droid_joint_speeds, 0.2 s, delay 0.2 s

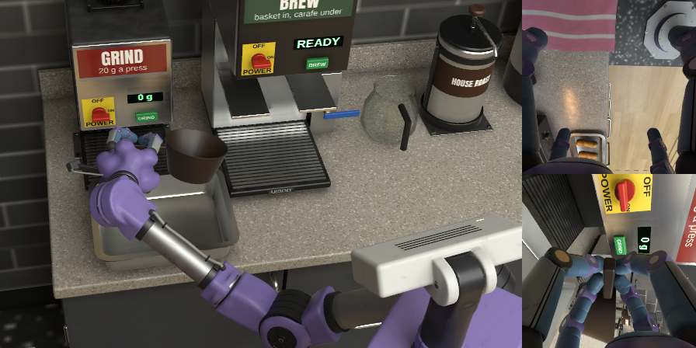R joints 45 -13 70 79 91 -97, 817 -354 245, 47 -83 -29, -59 -55 59, 17, tips 0 -19 175, 17 3 174, 2 18 175, -18 -3 175. L joints -5 133 120 -75 77 -88, 444 405 253, 0 0 -100, 0 -100 0, 195, tips 0 110 179, 110 0 179, 0 -110 179, -110 0 179. Camera -92 760 1498, 35 -65 -68, -85 -52 6

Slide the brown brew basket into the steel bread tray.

[-0.02, 0.01, -0.22, -0.02, -0.09, 0.28, 0.99, 0.000, 0.000, 0.000, 0.000, 0.000, 0.000, 0.000, 0.000, 0.000, 0.000, 0.000, 0.000, 0.00, 0.00, 0.00, 0.00, 0.00, 0.00, 0.00, 0.000, 0.000, 0.000, 0.000, 0.000, 0.000, 0.000, 0.000, 0.000, 0.000, 0.000, 0.000]
